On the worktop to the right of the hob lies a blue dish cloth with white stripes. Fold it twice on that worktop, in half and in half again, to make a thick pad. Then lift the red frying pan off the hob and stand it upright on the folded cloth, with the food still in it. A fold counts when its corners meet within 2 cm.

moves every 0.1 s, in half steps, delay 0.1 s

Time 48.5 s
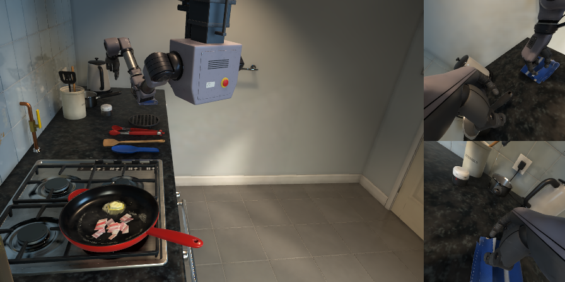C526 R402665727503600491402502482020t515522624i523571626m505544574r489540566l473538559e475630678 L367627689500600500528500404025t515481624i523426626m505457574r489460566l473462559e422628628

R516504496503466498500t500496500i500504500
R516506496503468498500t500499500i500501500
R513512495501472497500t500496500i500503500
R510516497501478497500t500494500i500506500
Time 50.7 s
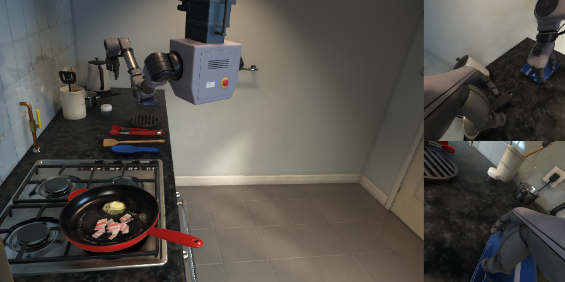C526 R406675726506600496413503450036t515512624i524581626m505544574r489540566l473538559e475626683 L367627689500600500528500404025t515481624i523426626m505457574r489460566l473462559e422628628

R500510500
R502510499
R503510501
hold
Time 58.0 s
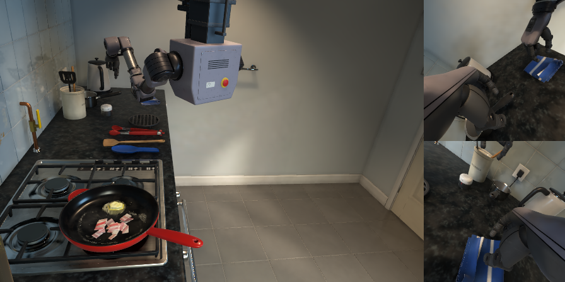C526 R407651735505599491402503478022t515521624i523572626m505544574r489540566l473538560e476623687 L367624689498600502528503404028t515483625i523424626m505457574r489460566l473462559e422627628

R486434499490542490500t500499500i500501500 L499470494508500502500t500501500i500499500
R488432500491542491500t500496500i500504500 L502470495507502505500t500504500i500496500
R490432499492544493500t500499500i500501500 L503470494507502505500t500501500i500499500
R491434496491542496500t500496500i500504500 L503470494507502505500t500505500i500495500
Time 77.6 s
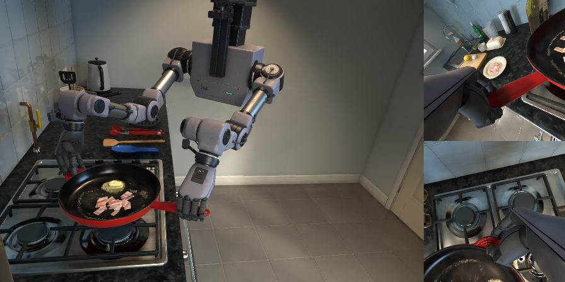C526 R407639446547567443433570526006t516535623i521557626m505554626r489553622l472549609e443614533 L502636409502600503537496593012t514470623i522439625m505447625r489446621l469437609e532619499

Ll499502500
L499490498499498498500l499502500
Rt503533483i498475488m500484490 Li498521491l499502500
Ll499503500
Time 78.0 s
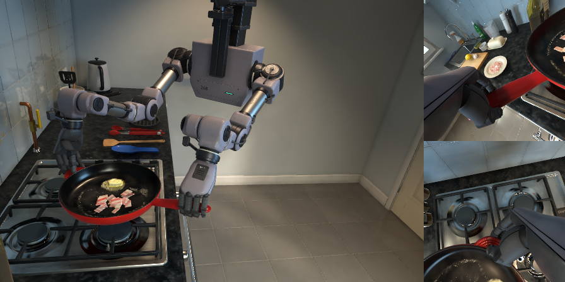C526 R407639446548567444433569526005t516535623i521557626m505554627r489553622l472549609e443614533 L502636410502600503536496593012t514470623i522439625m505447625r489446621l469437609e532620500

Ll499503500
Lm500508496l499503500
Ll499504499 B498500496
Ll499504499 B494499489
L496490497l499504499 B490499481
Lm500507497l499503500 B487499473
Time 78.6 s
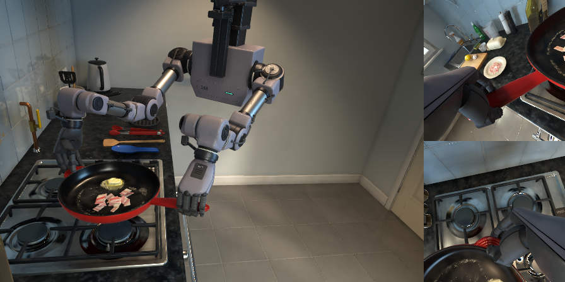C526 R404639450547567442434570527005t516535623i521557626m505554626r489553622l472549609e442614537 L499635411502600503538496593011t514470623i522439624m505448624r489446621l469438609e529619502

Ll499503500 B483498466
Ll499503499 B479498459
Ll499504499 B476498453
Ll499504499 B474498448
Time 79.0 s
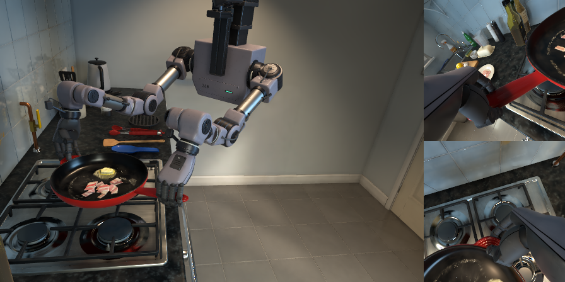C526 R393639468541567438436570533005t516535623i521557626m505554626r489553622l472549609e439614550 L484635421503600503546496589012t514470623i522439624m505447625r489446621l469438609e524619507

Ll499503500 B471498442
Ll498503500 B467498435
Ll498503499 B465497430
Ll499504499 B462497426
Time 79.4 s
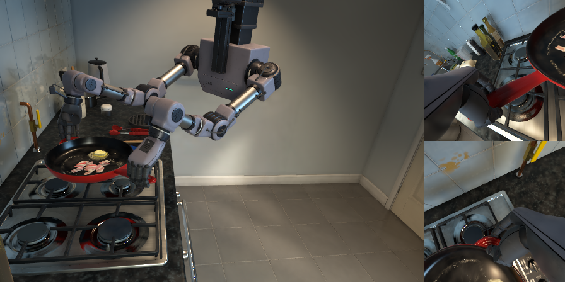C526 R378639503530567432443570544005t516536623i521557626m505554626r489553622l472549609e437614577 L459635442503600503560496580011t514470623i522439624m505447625r489446621l469438609e513619520

Rt504532484m500483490 Ll498503499 B461498423
R499492498 Ll498503500 B459498419
Ll498503500 B459498419
Ll498503500 B458498417
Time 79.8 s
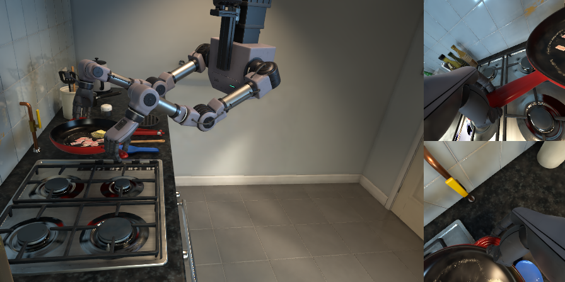C526 R367639555514567427455570556005t516536623i521557626m505554626r489553622l472549609e441614613 L432636477504600502577496564011t515469623i522439624m505447625r489446621l469438609e502619540

Ll498503499 B457498415
Ll498504499 B456498414
Ll498503499 B458498417
Ll498503500 B458498417
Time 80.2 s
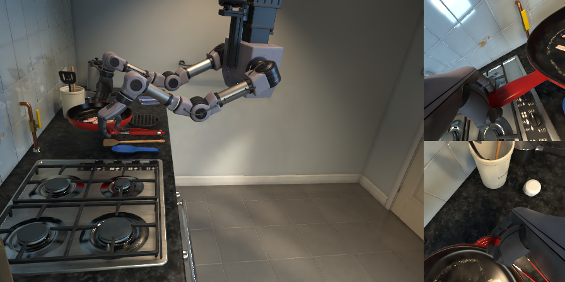C526 R369639613495567426470570565005t516536623i521557626m505554626r489553622l472549609e456614650 L413636521504600501590496542011t515469623i522439624m505447625r489446621l469438609e496619564

Ll498503500 B459498418
Lt505466485l498503500 B460498421
Ll498503499 B461498423
Ll498504499 B464498429
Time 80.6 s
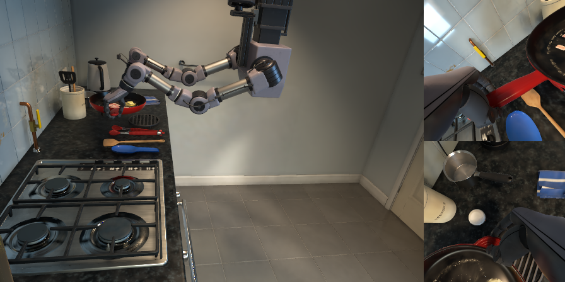C526 R388639673475567430489570571005t516536623i521557626m505554626r489553622l472549609e484614688 L404636572504600500599496516011t515469623i522440624m505447625r489446621l469438609e498619594

Rm500482489r501494497 Li498519492l498503499 B466498433
Ll498503500 B469498437
Ll498502500 B471497442
Ll498502500 B474497449
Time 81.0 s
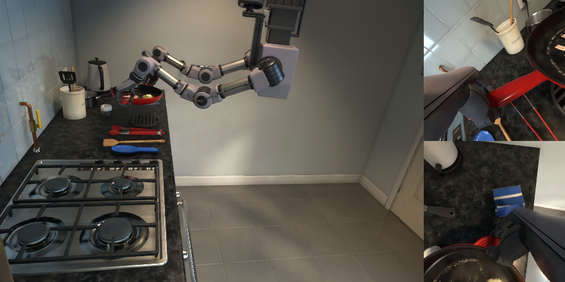C526 R408639707463567435501570572005t516536623i521558626m505554626r489553622l472549609e502614703 L407636605504600499600496499011t515469623i522440624m505447625r489446621l469438608e501619608

Ll498503499 B477498455
Ll498503499 B481499462
L495488498502500503500l498503499 B485499469
R496492500504500500500 Ll497502500 B488499476
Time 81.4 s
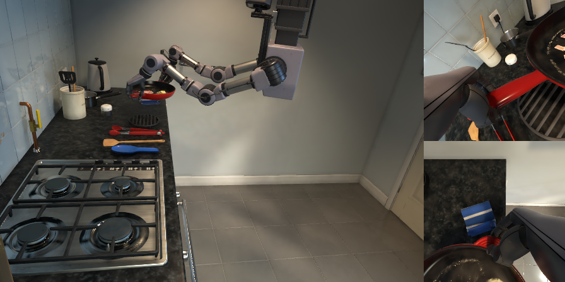C526 R428639732455567441511570571005t516536623i521558626m505554626r489553622l472549609e521614714 L413636631504600498599496485011t515469623i522440624m505448625r489446621l469438608e507619621

Lm500506498l497502500 B491499483
Ll497502500 B495499490
Lm500506497l497503500 B502500494
Lm500507497l497503500 B514502488
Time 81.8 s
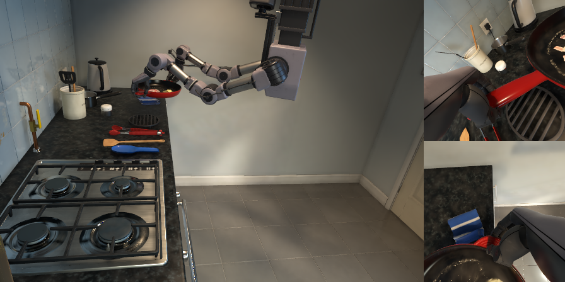C526 R437639741451567444515570570005t516536623i521557626m505554626r489553622l472549609e528614718 L416636641503600499598496479011t515469623i522440624m505447625r489446621l469438608e509620625

Rt503531485i498474488 Ll497503500 B529505475
Ll497503499 B543507461
Ll497503499 B553508453
Ll497503499 B556509450
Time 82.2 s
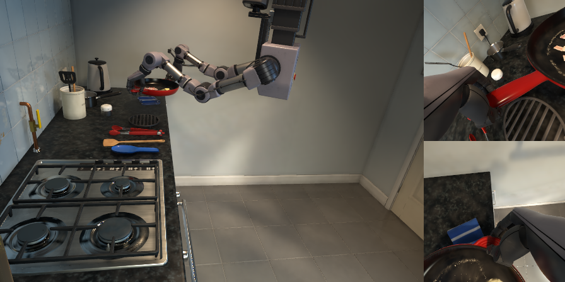C526 R433639752448567447520570569005t516536623i521557626m505554626r489553622l472549609e523614724 L405636653503600498596496473011t515469623i522440624m505447625r489446621l469438609e497620632

Ll497502500 B553508453
Rm500481488 Ll497502500 B544507460
Ll497502500 B531505472
Ll497502500 B516503486
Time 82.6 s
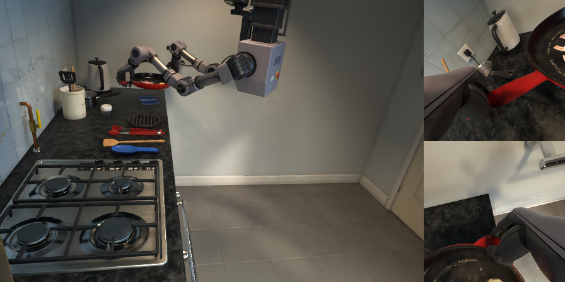C526 R426639778441567455529570566005t516536623i521557626m505554626r489553622l472549609e511614737 L385635684503600498591497460010t515469623i522440624m505447625r489446621l469438608e473620650

Ll497503500
Ll497503500
Ll497503499
Ll497503499
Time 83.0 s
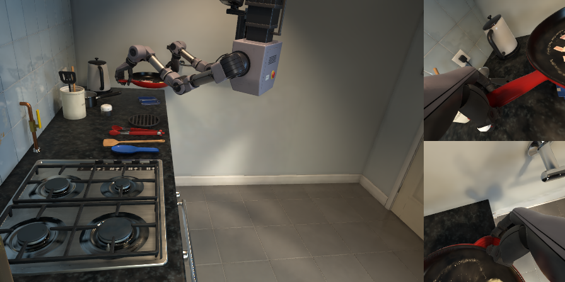C526 R425639782440567456530570565005t516536623i521557626m505554626r489553622l472549609e509614739 L382636689503600498590496457010t515469623i522440624m505447625r489446621l469438609e469620653

Ll497503499
Ll496502500
Ll496502500
Ll496502500
Li499519493l496502500
R497492504501500502500 L497490502l496502500
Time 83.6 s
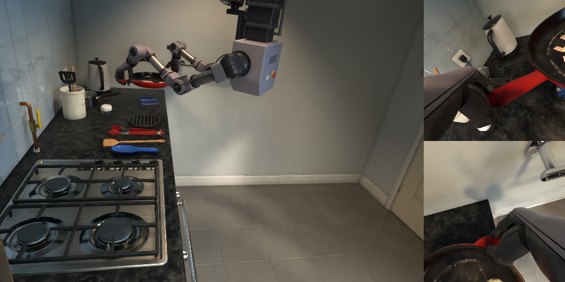C526 R425639782440567456530570565005t516536623i521557626m505554626r489553622l472549609e509614739 L382636689503600498590496457010t515469623i522440624m505447625r489446621l469438608e470620653

R497502504 L495500503l496502500
R494514506 L493514504l496503500
R491530505 L490530503l496503500
R490542506 L488542502l496503500
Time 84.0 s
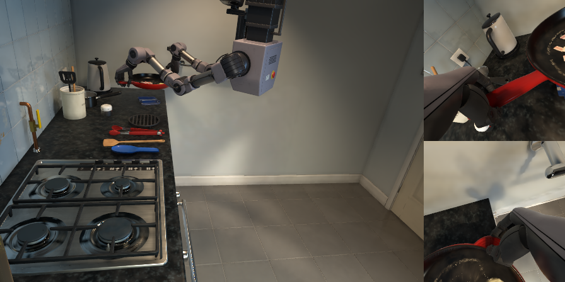C526 R425642782439566455529571564005t516536623i521557626m505554626r489553622l472549609e510615739 L381639689503600498590496457010t515469623i522440624m505447625r489446621l469438608e470620653

R490548506t504530485i498475487m500480487r500495498 L489550501l496503499
R490550508 L492552502l496503499
R492546507 L494546501l496503499
R497542504 L496540500l496502500
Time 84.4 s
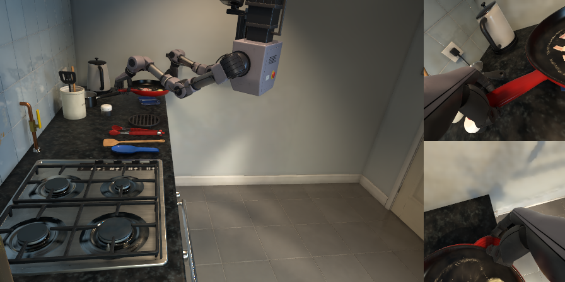C526 R423656782439565455529571564005t516535623i521557626m505554626r489553622l472549609e511617739 L380653689503600498590496457010t515469623i522439624m505447625r489446621l469439608e472625651

R501532502 L497532499l496501500
R501524502 L497522499l496501500
R498516501 L496514497t504468486l496502500
R500512500 L496508497l496502500
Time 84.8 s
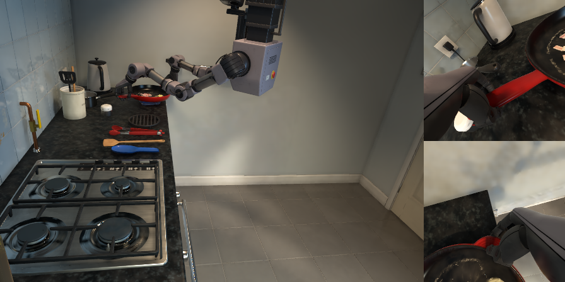C526 R423663782439565455529571564006t516535623i521558626m505554626r489553622l472549609e512619739 L380660689503600498590496457010t515468623i522439624m505447625r489446621l469438608e473627650

R500512500 L498508497l496502500
R499512503 L499508498l496502500
R497510504 L497508502l496502500
R497508504 L495504503l496502500
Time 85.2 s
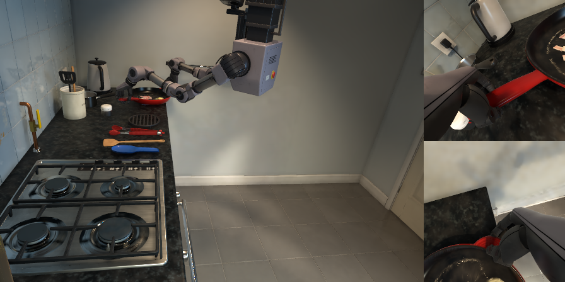C526 R424667781439565455529571564006t516535623i521558626m505554626r489552622l472549609e512620738 L381665688503600498590497458010t515468623i522439624m505447625r489446621l469438608e474629649

R497508504 L497504502m500507496l496503500
R499506503 L498502501l496503500
L498502501l496503499
Lm500506497l496503499
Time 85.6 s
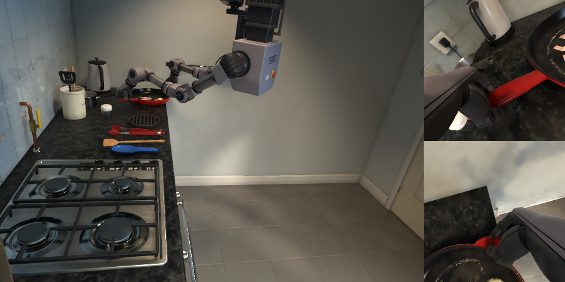C526 R423669782439565455528571564006t516534623i521557626m505553626r489551622l472549609e512620738 L380666688503600498590497458009t515468623i522440624m505448624r489446621l469438608e474630648

R500504500t504532485i498474487r500497499 Lm500505498l496503499
Ll495501500
R501494502501500502500 L498492501l495501500
Ll495501500
Ll495502500
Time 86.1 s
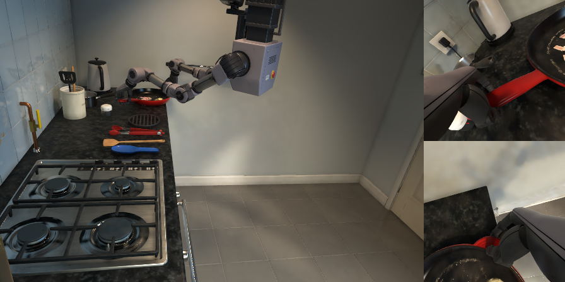C526 R423668782438564454528572563005t516534623i521557626m505553625r489551622l472549609e513621738 L380666688503600498590497457009t515468623i522440624m505448625r489446620l469438608e474630648

Lm500506497l495502500
Ll495502500
R499494503501500502500 L498492501l495502500
Lt503468486l495502500
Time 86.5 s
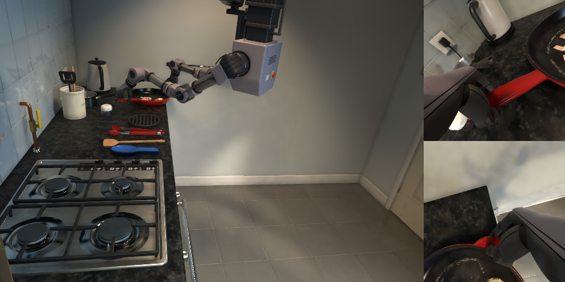C526 R423668781437563454526573563005t516535623i521557626m505552625r489551622l472549609e513622738 L381666688503600498590497458009t515468623i522440624m505448624r489446621l469438608e474630648

Ll495502500
Ll495502500
R499494503501500502500 Ll495502500
Ll495502500
L498492501l495502500
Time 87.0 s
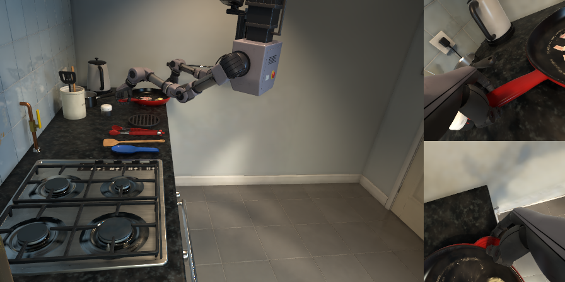C526 R423668781437561453525574562005t516535623i521556626m505552625r489551622l472549609e514623739 L381666688503600498591497458009t515468623i522440624m505448624r489446621l469438608e474630649

R499492503 Lt504469487l495503500
Lr500505498l495503500
R497502502504502495500t501517494i499486494m500490494r500499500 L498502501500500500500t502483495i499510497m500503499r500502499l497501500
R496508500508502489500t501500500i500499500m500499500r500499500 L497506502t500499500i500501500m500500501r500500501
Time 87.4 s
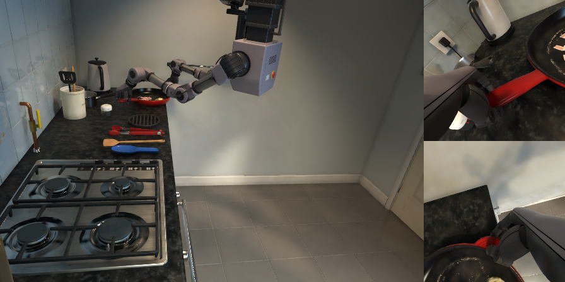C526 R424668782437561453525574562005t516535623i521556626m505552625r489551622l472549609e514623739 L381666688503600498591497458009t515468623i522440624m505448624r489446620l469438608e474630649

R497510499509502488500t500499500i500501500m500501500r500501500l500501500 L498506501t500499500i500500501m500500501r500499500
R501510497 Lt500499500i500501500m500500499r500499500
Rt500500499i500501499m500501499r500502500l500502500 Li500501499m500500499r500500499
Rm500501500r500502500l500502500 Lt500498499i500501499l500501500
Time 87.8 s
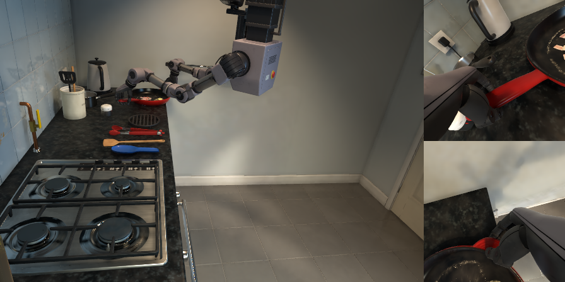C526 R423669782439566456529570565010t516531623i521558626m505554626r489552622l471550609e512620738 L380667688503600498591497458012t514470623i522439625m505448625r489446621l469438608e474630648

Rt500499500i500503500m500504500r500504500l499504500 Lt500497499
Rt500499500i500504500m500503500 Lt501499501i500498501m500498501r499494501l500498501
Ri500503500 Lt501494500i500501500m500501500r500497501l500501501
Ri500501500 Lt502487497i500505498m500502499r500501501l501504501
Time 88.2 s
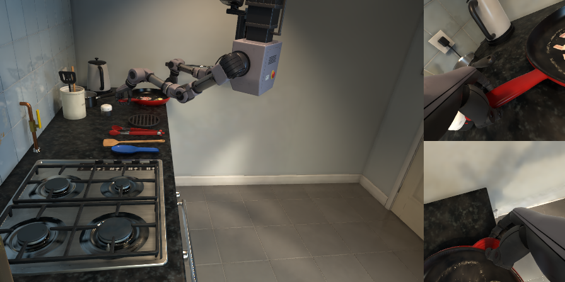C526 R423669782439567457530569566014t516530623i522561625m505557625r489555622l471553609e512620738 L380667688503600498591497458012t514470623i522438625m505447625r488443621l469438609e474630648

Rt500495501i500504500m500507500r499507500l499506500 Lt501493498i500503499m500502499l501503500
Rt499491502i501506500m500510500r499512500l498511500 Lt500502499i500499500m500499500r500502499l500499499
R500510496t499492502i500504500m500508500r499509500l498509500 L498500501t499503500i500499500l500498500
Rt498489502i500505500m500507500r499509500l498511500 Lt499503500i500499500r500499499l499498499
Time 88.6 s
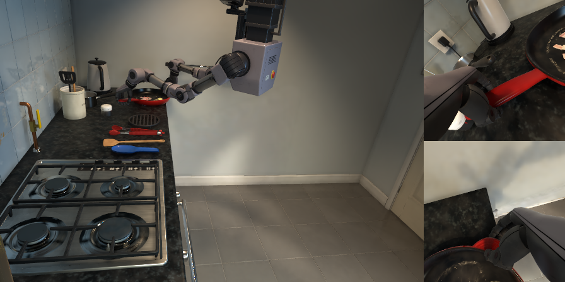C526 R423669782439567457530569566027t516525624i522567625m505566625r488565622l469563609e512620738 L380667688503600498591497458011t515469623i522439624m505448624r489445620l469439609e474630648

Rt498490501i500504500m500506500r499506500l498509500 L500502500m500499500r500498500l500498500
Lt500501500i500498500m500498500r500498500l500498500
R503506496t499497500i500502500l499504500 Lt500505500i500495500m500495500r500495500l499495500
R502502499t500504500 Lt501509501i501491501m500489501r499490501l498491500
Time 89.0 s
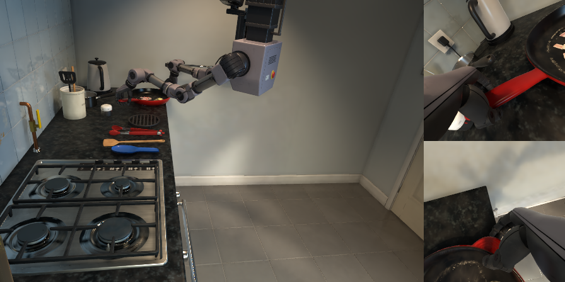C526 R423670782440567457530569565040t515516625i523570625m505571625r487571622l467571609e512620737 L380668688503600498591497458014t514471623i522438624m505446624r488443620l469437609e474630648

Rt500506499 Lm500486501r499489501l498492500
Rt501506499 Lt501504501m500487501r499489501l499495501
Rt501504499
Rt501504500 Lt500499500l500499500
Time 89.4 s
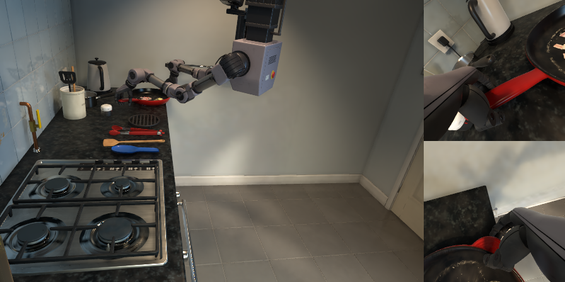C526 R423670781440567457530569565037t515520624i523571625m505571625r487571622l467572609e512620737 L380668688503600498591497458033t515479624i523429625m505431625r487431621l467429609e474630648

Rt501500500i500504500m500503500r500504500l499503500 Lt500501500i500497500m500496500r500496500l499497500
Lt500503500i500496500m500496500r500496500l499496500
hold
Rr500501500
Rt500499500i500503500m500503500r500502500l499503500 Lt500503500i500498500m500497500r500497500l499498500
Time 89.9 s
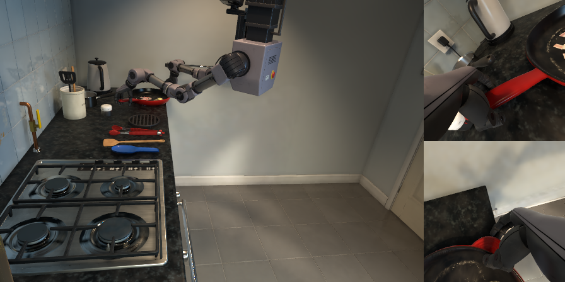C526 R423670782440567457530569565041t515518624i523575625m505574625r487575622l466575609e512620737 L380668688503600498591497458040t515481624i523426625m505426625r487425621l466425609e474630648

Rt500497500i500503500m500504500r500503500l499504500 Lt500503500i500497500m500496500r500496500l499496500
Rt500497500i500503500 Li500497500l499497500
Rr500502500
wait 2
Rt500497500i500503500m500503500r500503500l499503500 L500498500t500504500i500497500m500497499r500497500l499497500
Ri500504500r500504500 Li500496500
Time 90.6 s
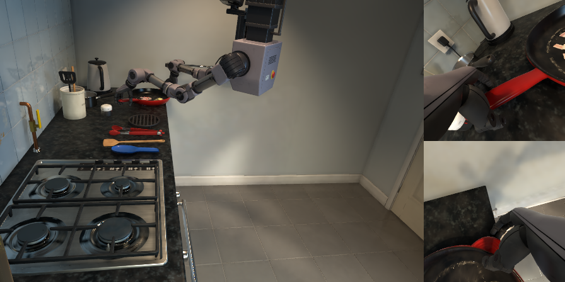C526 R423670782440567457530569565048t515515624i523578625m505579625r486579622l465579609e512620737 L380667688503600498591497458048t515484624i523422625m505421625r486421621l465421609e474630648

R504496503i500503500r500503500 L500494500i500497500m500498500
R508490507t500498500m500502500r500502500l500501500 L500488500t500502500i500498500m500498500r500498500l500498500
R514482508m500501500 L500476500r500499500l500499500
R519474510 L502464499m500499500
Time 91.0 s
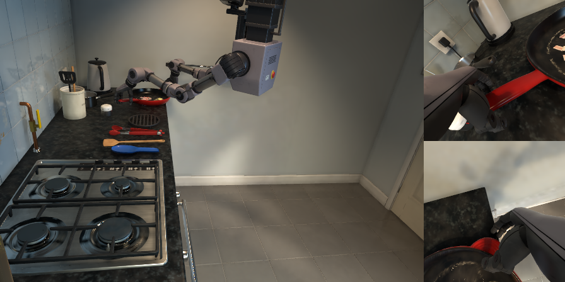C526 R425669782440567457530569565054t515513624i524581625m505582625r486582622l465582609e513621738 L381666688503600498591497458054t515488624i524419625m505419625r486418621l465418609e474630648

R521462509 L505450497
R521448504 L509440495
R519434496 L512432493
R518428492 L516426491
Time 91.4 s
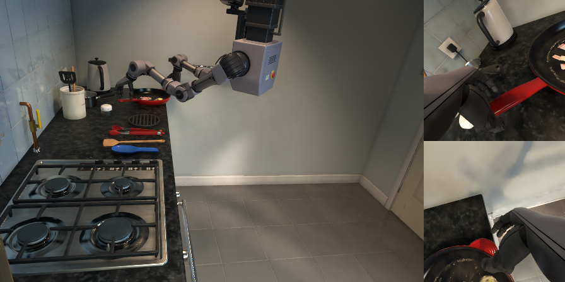C526 R429659784440567457530569566055t515512624i524581625m505582625r486582622l465582609e515624738 L382654688503600499591497458055t515488624i524418625m505418625r486418621l465418609e474629649

R517424490 L518422492
R515424489 L517424493
R513434490 L514434492
R510450492 L510450494
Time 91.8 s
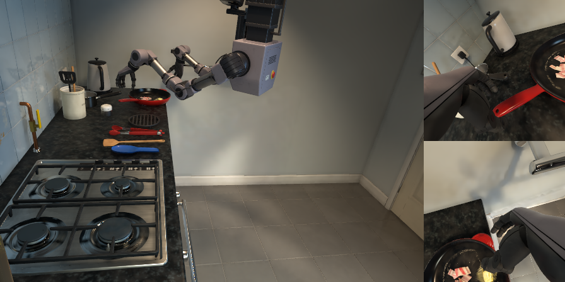C526 R433642782439567457530569565055t515512624i524581625m505582625r486582622l465582609e515624738 L386637686502600499591497458055t515488624i524418625m505418625r486418621l465418609e473625651

R506466494 L507466496
R503484496
hold
hold
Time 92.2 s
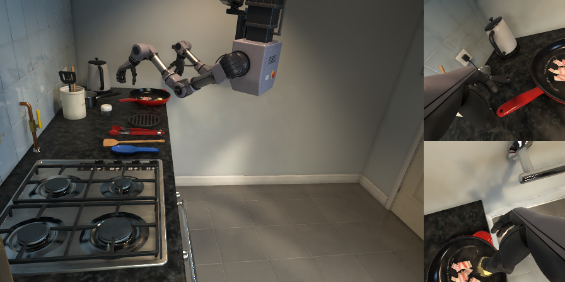C526 R434638781440567457530569565055t515512624i524581625m505582625r486582622l465582609e514623738 L387632685503600498591497458055t515488624i524418625m505418625r486418621l465418609e472624652

L500500500
hold
hold
hold
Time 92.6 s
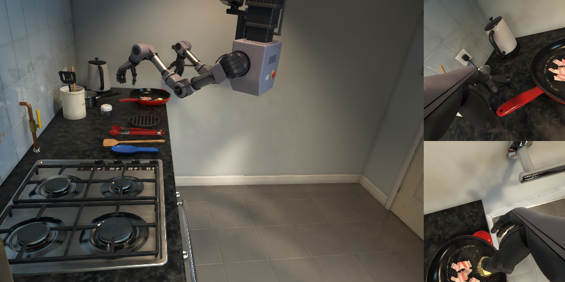C526 R434638781440567457530569565055t515512624i524581625m505582625r486582622l465582609e514623738 L387632685503600498591497458055t515488624i524418625m505418625r486418621l465418609e472624652

hold
hold
hold
